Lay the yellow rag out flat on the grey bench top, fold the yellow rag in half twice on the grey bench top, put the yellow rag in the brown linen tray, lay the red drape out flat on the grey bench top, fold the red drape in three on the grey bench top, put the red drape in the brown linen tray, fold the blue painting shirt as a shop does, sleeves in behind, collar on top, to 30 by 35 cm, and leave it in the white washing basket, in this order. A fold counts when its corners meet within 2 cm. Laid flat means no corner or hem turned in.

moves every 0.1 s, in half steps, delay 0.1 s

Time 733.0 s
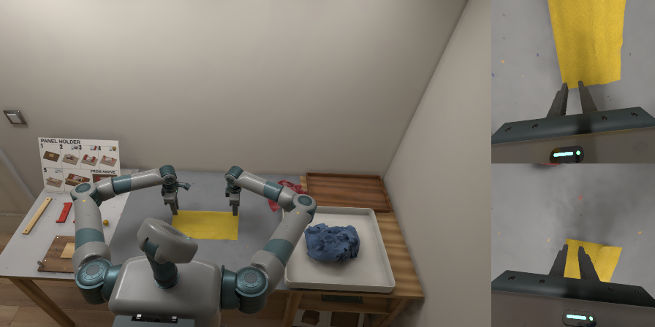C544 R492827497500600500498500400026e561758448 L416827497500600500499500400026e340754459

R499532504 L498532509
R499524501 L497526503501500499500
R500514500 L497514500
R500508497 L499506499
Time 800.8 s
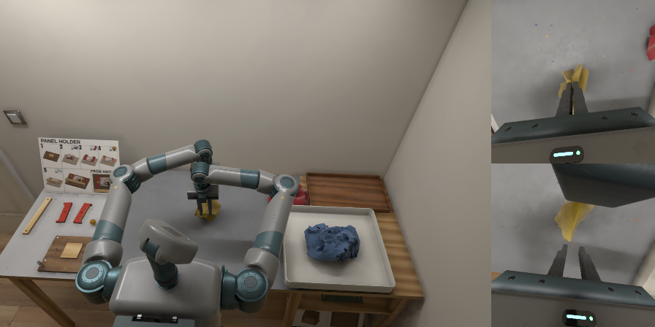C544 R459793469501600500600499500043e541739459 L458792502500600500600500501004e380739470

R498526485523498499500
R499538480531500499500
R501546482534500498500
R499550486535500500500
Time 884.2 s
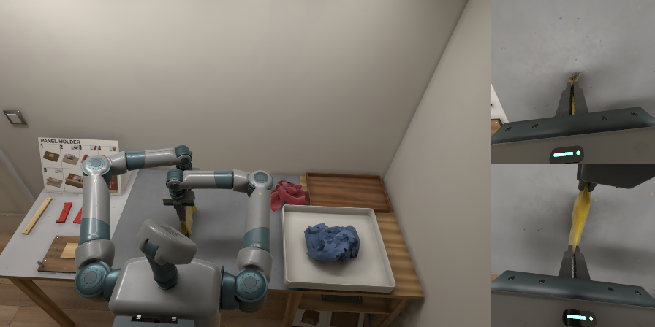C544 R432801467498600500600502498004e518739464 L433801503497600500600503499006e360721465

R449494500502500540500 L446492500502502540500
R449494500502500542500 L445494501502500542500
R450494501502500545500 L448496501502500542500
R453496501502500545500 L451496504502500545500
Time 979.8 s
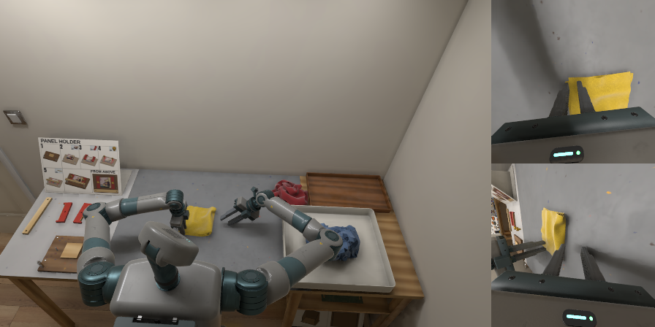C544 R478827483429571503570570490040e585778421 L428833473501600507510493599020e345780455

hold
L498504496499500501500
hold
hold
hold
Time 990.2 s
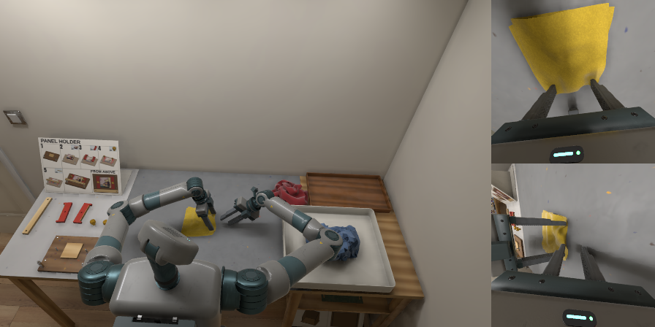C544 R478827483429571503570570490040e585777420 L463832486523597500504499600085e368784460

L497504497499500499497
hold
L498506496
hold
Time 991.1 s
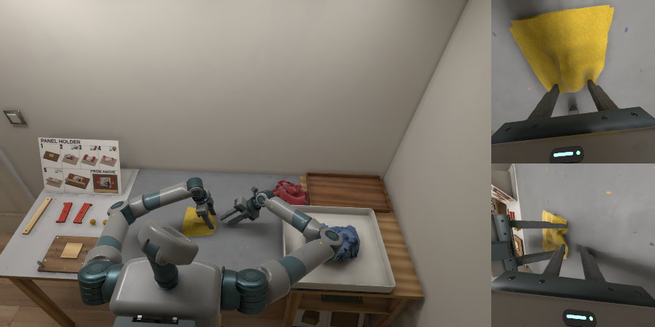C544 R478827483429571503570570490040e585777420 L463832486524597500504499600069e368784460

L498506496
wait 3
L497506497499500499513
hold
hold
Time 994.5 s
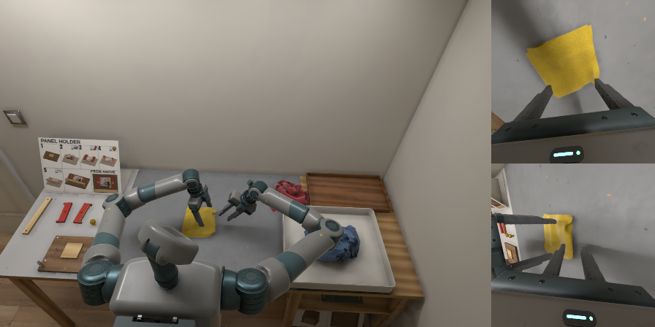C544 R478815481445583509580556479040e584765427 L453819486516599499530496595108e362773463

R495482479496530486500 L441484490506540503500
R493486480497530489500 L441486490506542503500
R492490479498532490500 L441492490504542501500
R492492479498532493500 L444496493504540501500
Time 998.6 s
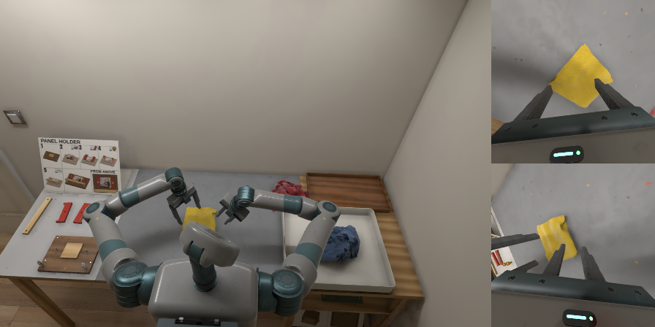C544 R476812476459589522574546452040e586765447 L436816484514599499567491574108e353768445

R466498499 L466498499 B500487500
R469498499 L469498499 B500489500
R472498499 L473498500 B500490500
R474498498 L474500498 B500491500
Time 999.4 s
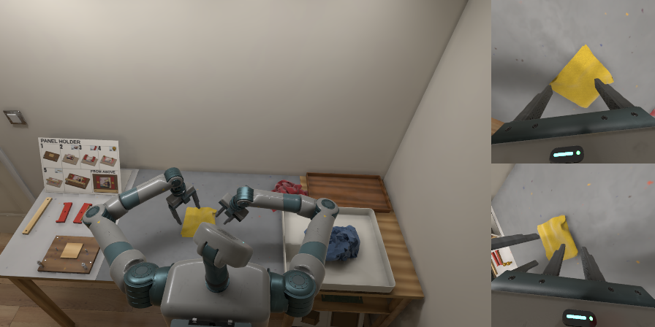C544 R475812476459589522574546452040e585766451 L436816483514599499567491574108e355767441

R496498499
hold
hold
hold
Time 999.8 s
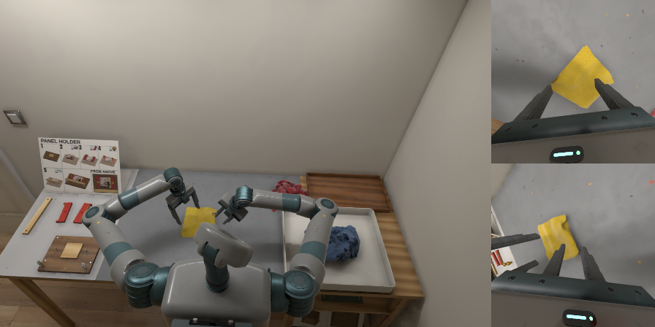C544 R474812476459589522574546452040e585766451 L435816484514599499567491574108e355767440

hold
R500498492501506499496 L503498497500506500492
R496500486503514497500 L506498497500514503500
R492500476506524497500 L508500494500524503500
R487500469507532495500 L511500491500532506500
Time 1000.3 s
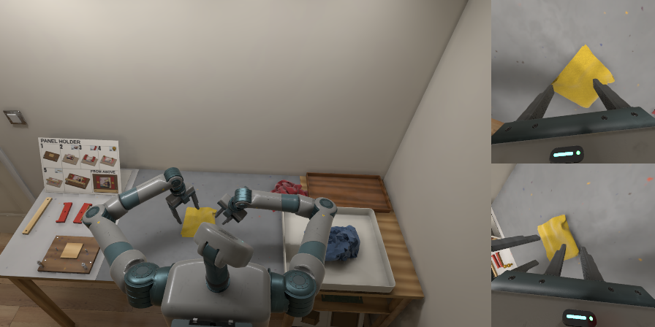C544 R474812474462589525572546448036e583766452 L435816483513599498572492569100e356767441

R483500463508538497500 L511500488500536506500
R480500463510540498500 L511500485499538507500
R477502466511542499500 L511502485497538506500
R474502466513542501500 L510504483497538506500
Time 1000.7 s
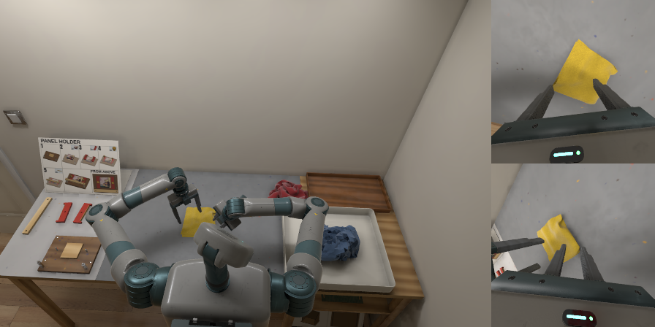C544 R471812469469588536562547437036e576767454 L437817482510599496583494555100e358766443

R473504464514542502500 L510504483497538503500
R469502463514540502500e403508517 L513506480497538503500
R466504463517540502500e396490519 L513508477497540503500
R463502464519540503500e390476519 L514510472496540504500
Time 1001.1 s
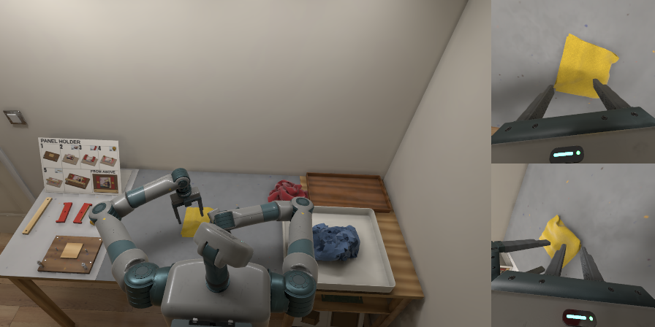C544 R466813464478585548545553428036e562771457 L438818479506600493593497536100e360766445

R460506467522538506500e383474516 L514512470494540503500e516490515
R456508468522538509500e379476509 L517516467494540503500e515482516
R453514468522536509500e374482502 L517520467494538503500
R450516468522536509500e371484493 L515522468494532503500
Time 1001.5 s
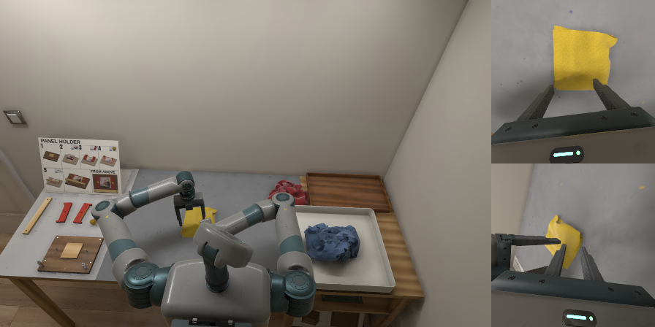C544 R459815459487578562528562427036e543767460 L440820475502599489599499514100e363765447

R448520469523536510500e366480487 L511526473496524502500
R445524471523534510500e363464481 L509530478497518500500
R441532476522532512500e364462474 L506540484
R441536484520528510500e374468469 L504544490
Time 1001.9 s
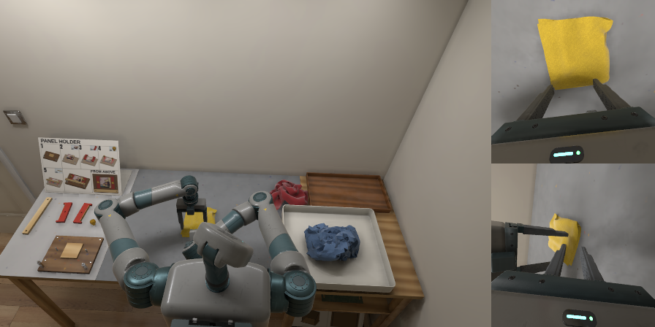C544 R449819454498568574508574433036e515762457 L442826470499599486600500499100e365767448

R450532490516522509500e402484471 L503538494
R464524495510516507500 L500528497
hold
hold
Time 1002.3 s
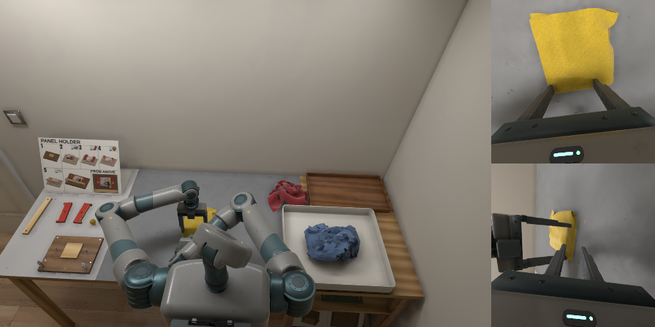C544 R442824453503562578498578438036e503760453 L442831470499599486600500499100e365769447

hold
L501500499
hold
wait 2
L503498497
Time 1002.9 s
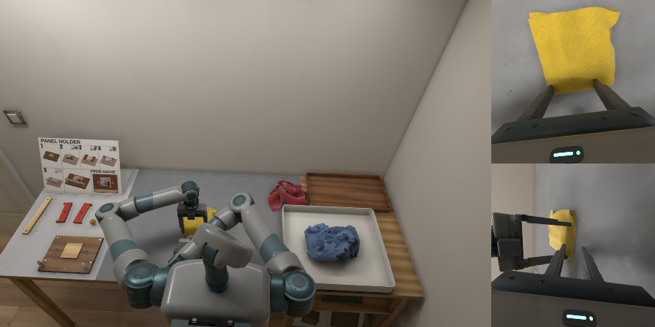C544 R442824453503562578497579438036e502761453 L442832470500599486600500499100e365770447

R504500498 L504498498
hold
L504498498
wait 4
L503502497
L503504497
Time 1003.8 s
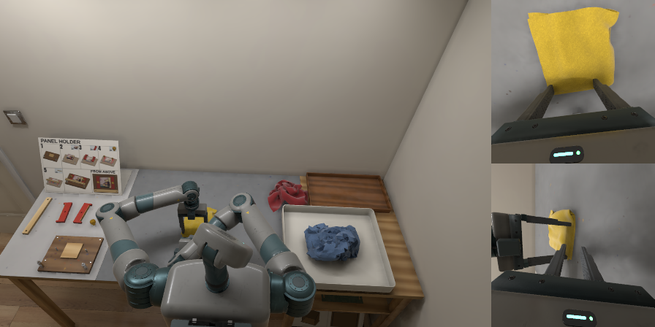C544 R442824453503562578497578438036e502761453 L442832470499599486600500499100e365770447

L501506496
L501508496
hold
hold
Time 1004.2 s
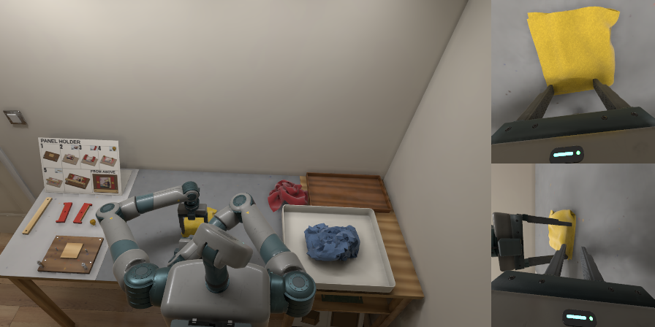C544 R442824453503562578497579438036e502761453 L442833470499599487600501499100e365770447

hold
L503504497499500499490
L503504497499500499490
L503504497499500499497
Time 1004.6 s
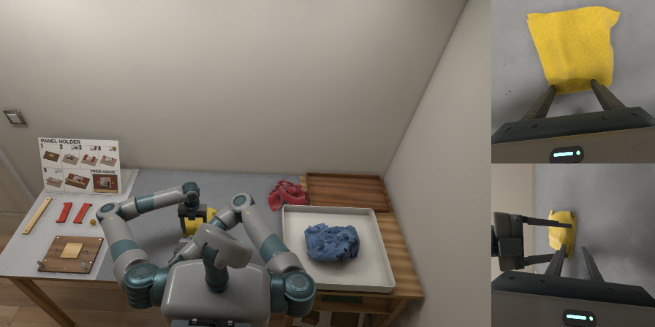C544 R442824453503562578497579438036e502761453 L442833470499599487600501499090e365770447

hold
hold
hold
L503504497500500500489
hold
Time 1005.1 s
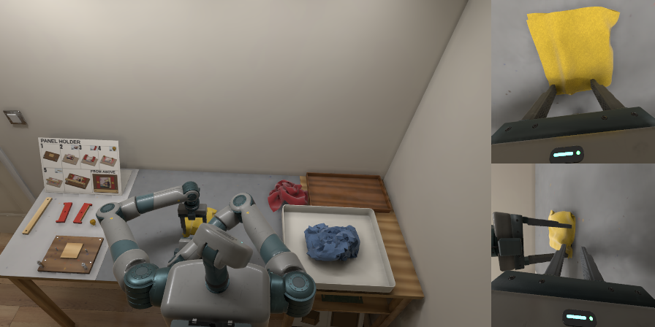C544 R442824453503562578497579438036e502761453 L442833470499599486600501499077e365770447

L503504497500500500497
hold
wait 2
L501492499500500500503
L501484499499500499500
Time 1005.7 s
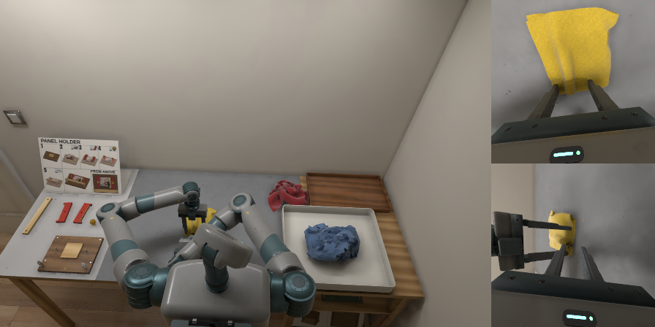C544 R442824453503562578497579438036e502761453 L443833470499599487600501499074e365770447

L500466500
L500450500
L500448500
L501458499499500499500
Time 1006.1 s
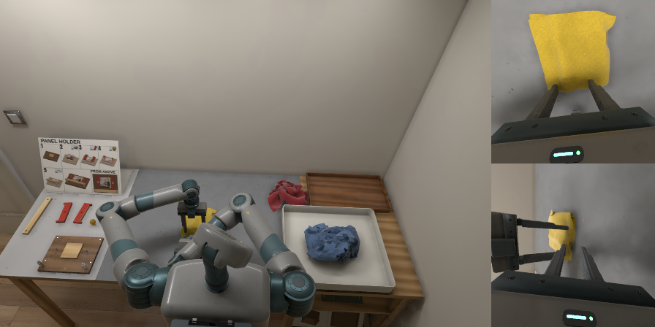C544 R442824453503562578497578438036e502761453 L442829470499599486600501499077e365768447

L501474499
hold
R501498499 L500494497500500500500
hold
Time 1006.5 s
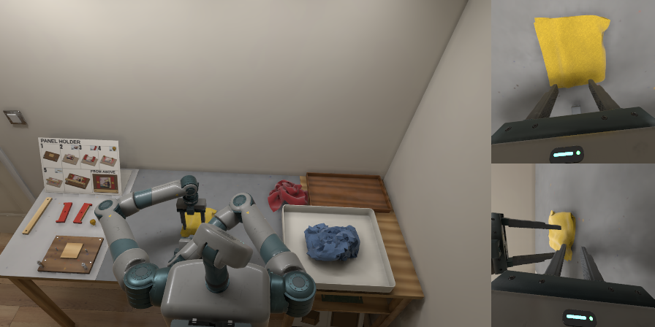C544 R442824453503562578497579438036e502761453 L442823470500599485600500499077e365766448

L503498497
hold
R504496498499498499500e500484503 L497496500
R506492497497494494500e502468507 L489492503500500497500
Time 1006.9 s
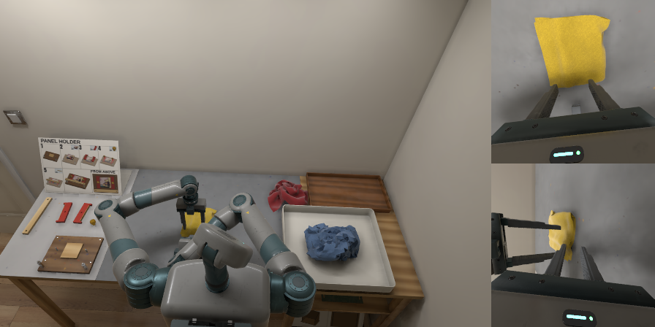C544 R442824453503562578498578438036e502760453 L442823470500599486600500499077e365766448

R508486497491488489500e508444512 L475482510500500494500
R513482498484480482500e519430517 L460474518501500490500
R513478501478474480500 L447468522499498489500
R514476502476472478500 L443466524499498489500
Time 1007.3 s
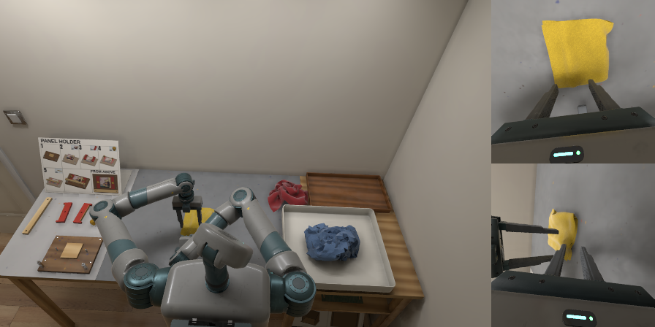C544 R443822453501567574510573433036e504751455 L437820473504599486600495499077e359764444

R513476504476470478500 L440468524499500489500
R510478504478468477500 L439470526501500490500
R507482507478468477500 L436474523502500491500
R507486507476468478500 L436476520501498493500
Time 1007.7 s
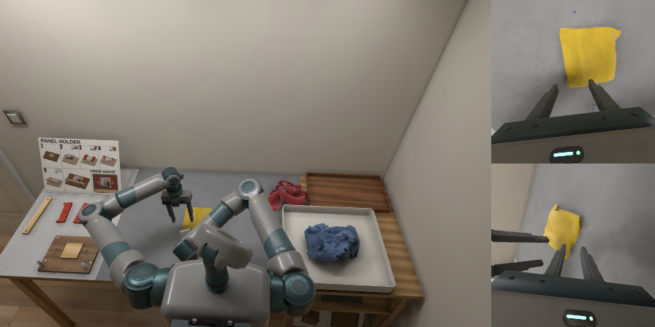C544 R445819454499576564531562428036e511742458 L426816477510598486599489500077e351762438

R503490508476468478500 L434480516501500493500
R502492510476466478500e543480512 L430482515501500496500e461482462
R499494510478466480500e542492511 L429484516504500496500
R498498511478464480500 L430484515506498497500
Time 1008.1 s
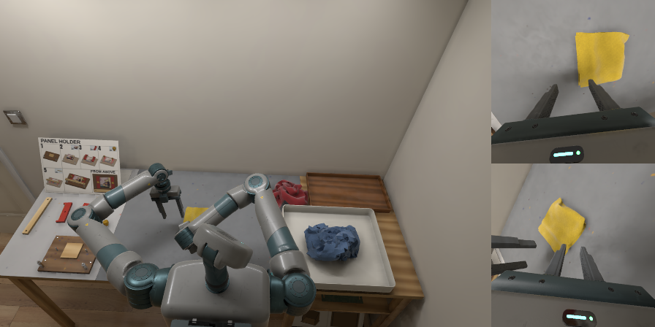C544 R445817456498585553551547428036e518738460 L415813480514598486599486500077e344759432

R495500514476464481500 L430486515508498497500
R491498519478464483500 L427488515510498498500
R490498520477464484500 L427488515511500499500
R490500520478464485500 L427488515513500498500
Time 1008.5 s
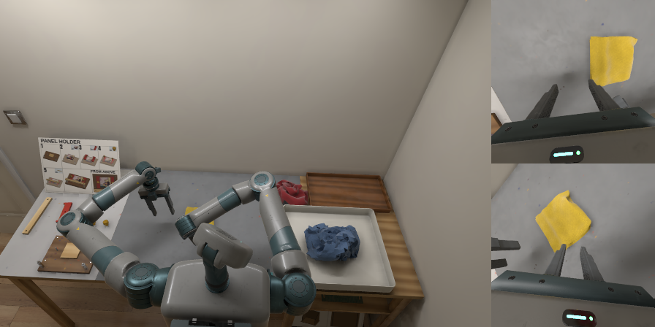C544 R444818459497591541569532435036e522736461 L403811483516598491599484500077e338757425

R488498522478464485500 L431488513513500498500
R488498522480462487500 L435490512511498499500
R488498522478462488500 L441490508508498500500
R488498522480460490500 L446490505
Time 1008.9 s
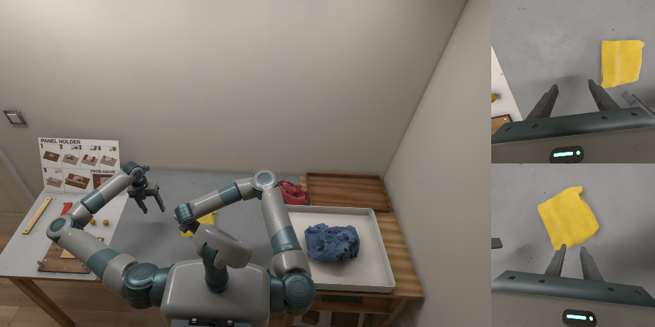C544 R442818463498596529584518448036e524735461 L392810485517599497599483499077e333756418

R491500522478460491500 L452490502506500500500
R494502519478460491500 L459490501
R495506517480460492500 L464490497
R497512516480460492500 L469490496
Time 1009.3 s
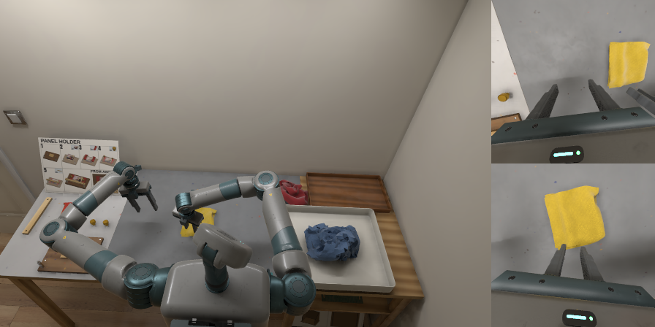C544 R440818466498599517594508467036e525737461 L385808486517598500598483499077e330754414

R497518516480460492500 L471492496
R495522514478460494500 L474494498
R496520513483466495500 L480494501
R498516509487472496500 L486494501
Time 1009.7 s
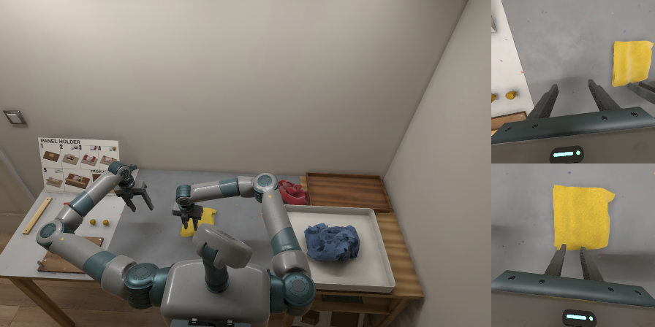C544 R439822469499600504599501488036e524741461 L380808486517598500598483499077e329754412

R500510506491482498500
hold
hold
hold
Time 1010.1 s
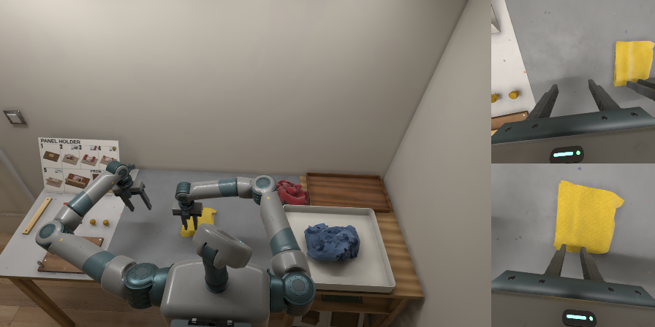C544 R439823470500600500600500495036e523743461 L379807486517599500598483499077e329753411

L501498499
hold
R501500499500500500530
R500504497
R500510497
R501520499
R504528498
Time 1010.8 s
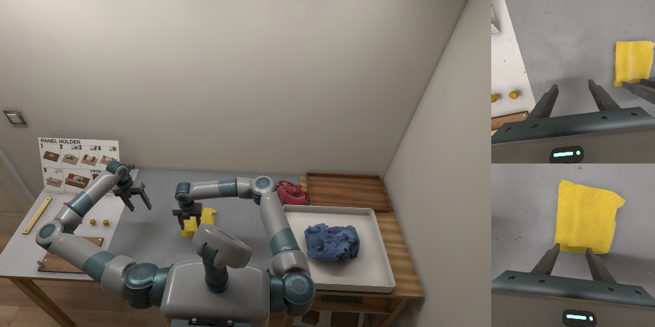C544 R439825470500600500600500495066e522744461 L379807486517599500599483499077e329753411

R503534497
R503532497
R501526496
R501520496
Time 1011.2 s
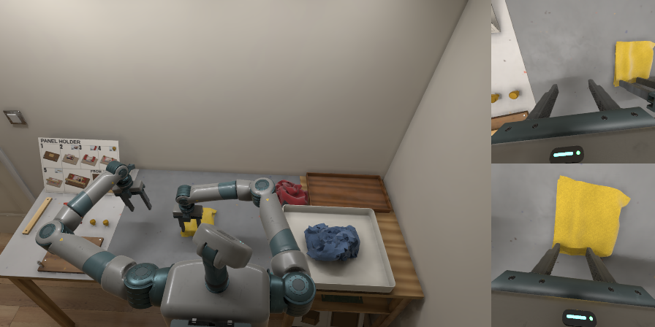C544 R439829470500600500600500495066e522747461 L379807486517599500599483499077e329753411

hold
R503504497
hold
hold
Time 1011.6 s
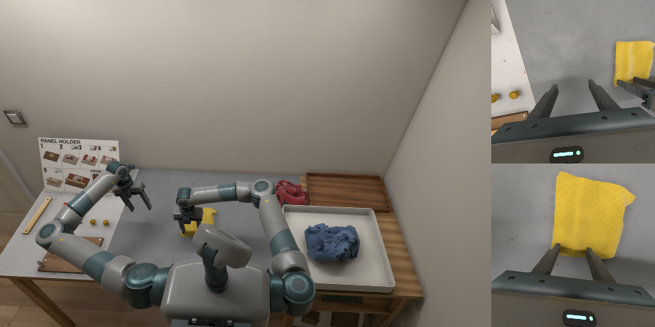C544 R439832470500600500600500495066e522748460 L379807486517599500599483499077e329753411

hold
R501500499
R501504499
R501506499
R503508497
R503508497
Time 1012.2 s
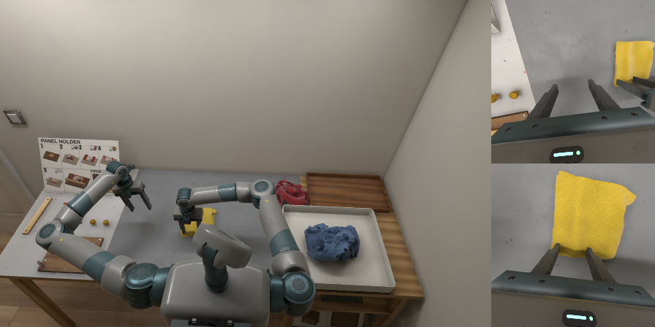C544 R439833470500600500600500495066e522749460 L379807486517599500599483499077e329753411

hold
hold
hold
R503506497500500500490
R503506497499500499490
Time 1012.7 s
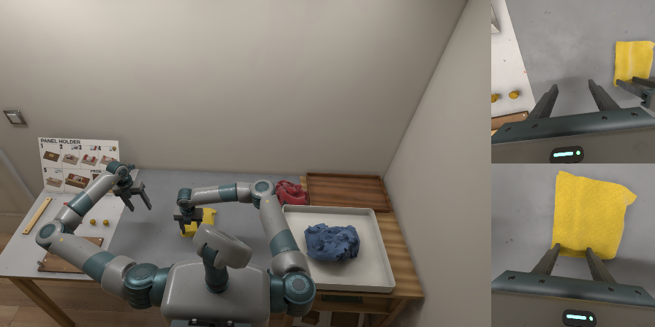C544 R439833470499600501600501495066e522749460 L379807486517599500599483499077e329753412

hold
R504506498499500499497
hold
hold
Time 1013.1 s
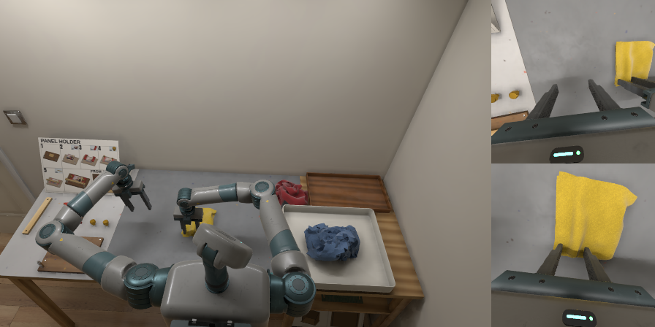C544 R438833470499600500600501496054e523749461 L379807486517599500599483499077e329753411

hold
hold
R504506498500500497490
R504506498500500497490
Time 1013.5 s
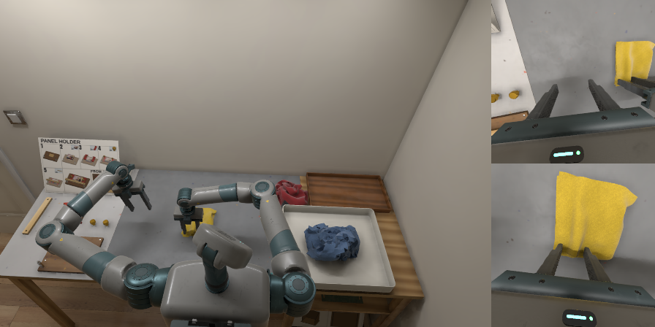C544 R439833470499600500600501496044e523749461 L379807486517599500599483499077e329753412

R506506497500500497497
hold
hold
hold
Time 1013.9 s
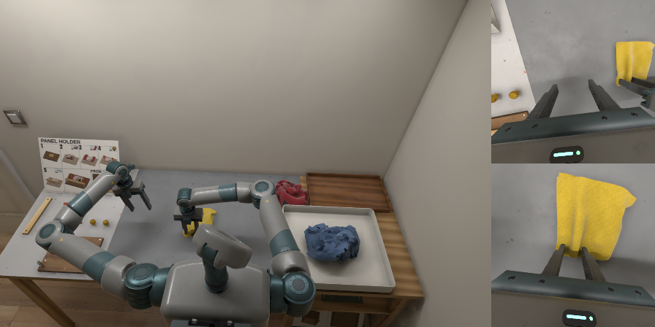C544 R439833470499600500600501496042e522749460 L379807486517599500599483499077e329753412

hold
hold
R504506498499500499490
R504506498499500499490
R506506497499500499497
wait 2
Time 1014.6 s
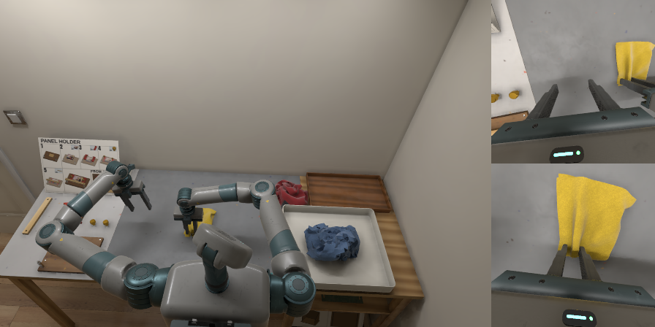C544 R439833470499600500600501496030e522749460 L379807486517599500599483499077e329753412

hold
R504506498501500499490
hold
hold
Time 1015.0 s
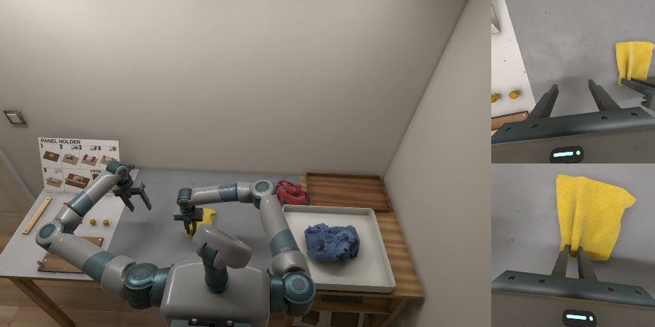C544 R439833470499600500600501496021e523749461 L379807486517599500599483499077e329753412

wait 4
R503502497
R506504497497500497500
R506502497
R506502497498500496500
hold
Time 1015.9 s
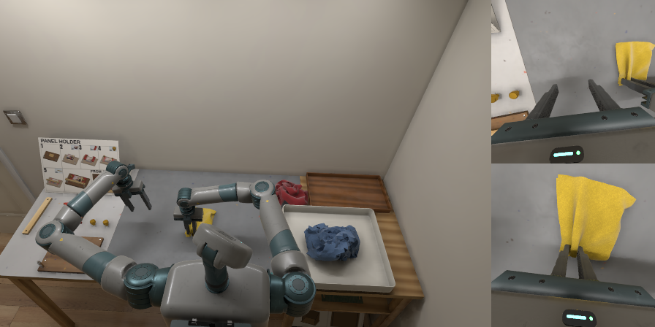C544 R439833470499600500600501496021e522749460 L379807486517599500599483499077e329753412

hold
hold
hold
R504502498499500499490
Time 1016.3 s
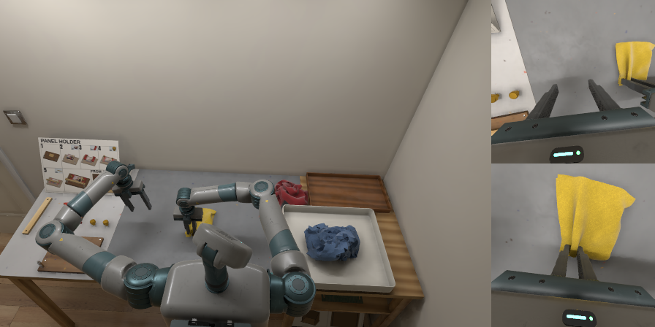C544 R439833470500600500600500496021e522749460 L379807486517599500599483499077e329753412

R504502498499500499490
R503502497499500499492
R503502497500500500492
R503502497500500500493
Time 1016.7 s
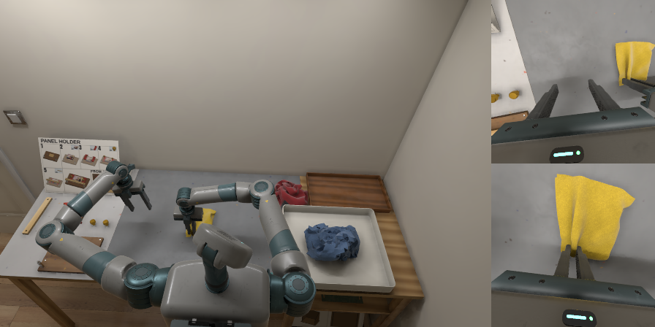C544 R439833470501600499600499496014e522749460 L379807486517599500599483499077e329753412

R501502499500500500493
R501502499500500500493
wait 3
R503494497503500500500
R503482497508500500500
R503464497518500501500
R501444496524500500500
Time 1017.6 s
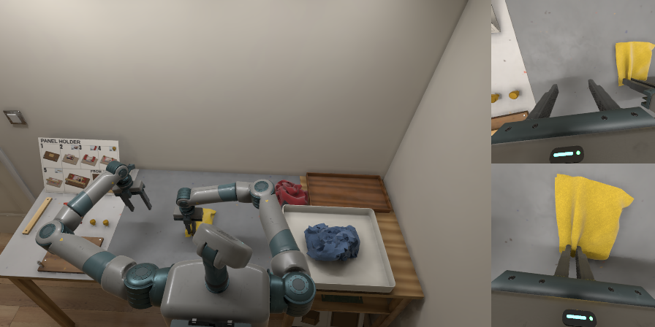C544 R439832470501600502600499495014e522747461 L379808486517599500599483499077e329753411

R504434496527500500500
R508432497527500500500
R514432499525500499500
R519432503524500500500
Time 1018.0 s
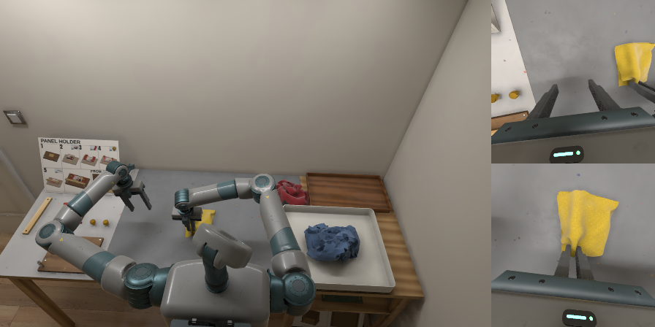C544 R440822469501599517600500495014e523737461 L379807486517599500599483499077e329753411

R526434507523500499500
R530436511520500499500
R538442515517500499500
R542448516514500499500
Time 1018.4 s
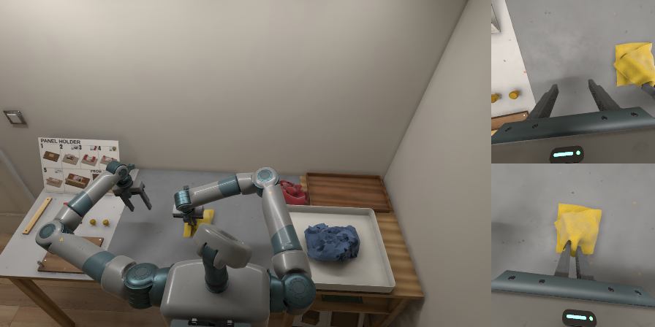C544 R443811471501596529600500495014e526728460 L379807486517599500598483499077e329753411

R549452517513500498500
R550456516510500498500
R543464515508500500500
R532474510
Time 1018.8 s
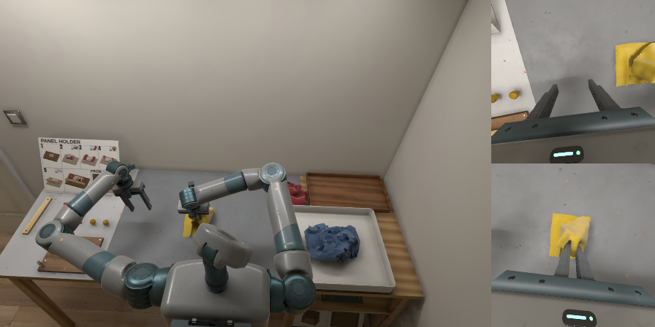C544 R451804474502593536600500496014e533722460 L379807486517599500598483499077e329753411

hold
hold
R504496498
hold
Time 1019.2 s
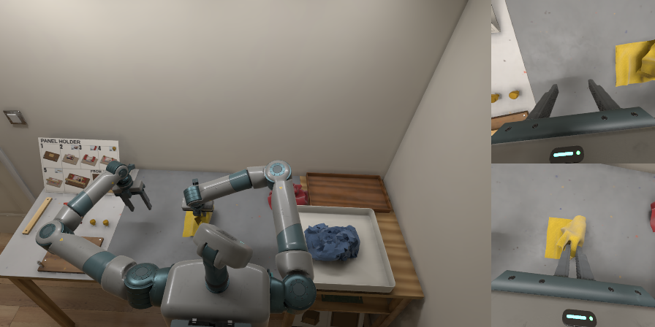C544 R454802475502593537600500496014e535721460 L379807486517599500599483499077e329753411

hold
hold
hold
hold
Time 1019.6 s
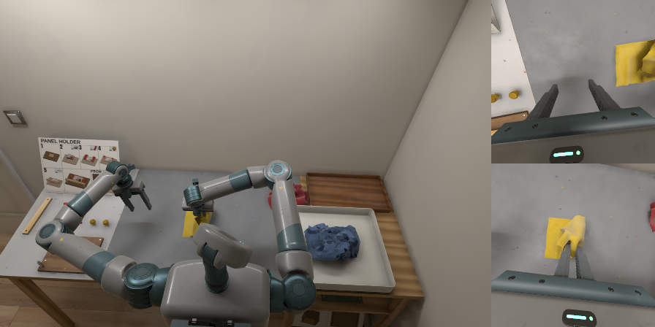C544 R454801475502593537600500496014e535720460 L379807486517599500599483499077e329753411

hold
hold
hold
hold
